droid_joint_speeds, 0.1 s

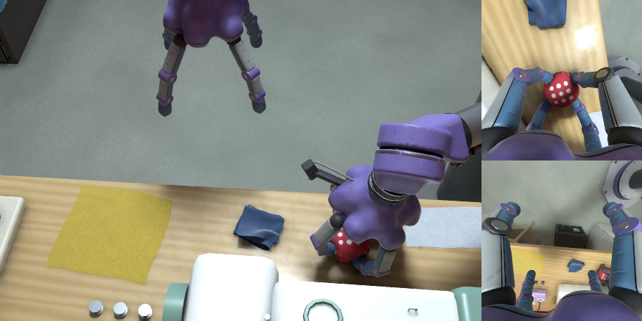R joints 46 -6 67 116 147 22, 709 -204 934, 0 0 -100, -19 98 0, 195, tips 0 -110 179, 109 0 179, 0 109 179, -109 0 179. L joints 29 -9 71 39 -116 119, 667 134 786, 9 -15 -98, -24 -96 12, 50, tips 0 35 178, 37 0 178, -1 -35 178, -34 0 178. Camera 1055 424 1639, -32 -50 -80, -82 57 -3

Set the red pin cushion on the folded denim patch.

[0.00, 0.00, 0.00, 0.00, 0.00, 0.00, 0.00, 0.000, 0.000, 0.000, 0.000, 0.000, 0.000, 0.000, 0.000, 0.000, 0.000, 0.000, 0.000, 0.00, 0.00, 0.02, 0.02, -0.03, 0.02, 0.83, 0.000, 0.000, 0.000, 0.000, 0.000, 0.000, 0.000, 0.000, 0.000, 0.000, 0.000, 0.000]
